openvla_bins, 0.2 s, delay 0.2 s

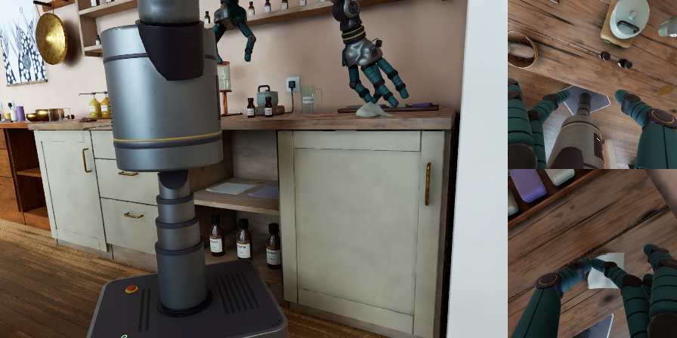R 469 -288 1401, 39 83 40, 49 18 -85, 0, tips 0 -15 233, 37 125 232, 0 11 235, -37 138 227. L -96 -524 1641, 6 98 20, 98 -2 -19, 104, tips 0 68 232, 37 -160 210, 0 -65 234, -37 -164 207. Camera 992, -5 -98 -20

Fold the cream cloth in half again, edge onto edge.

123 124 125 133 129 118 1 128 128 128 128 128 128 128 128 128 128 128 128 128 128 128 128 128 128 132 128 128 128 128 128 128 128 128 128 128 128 128
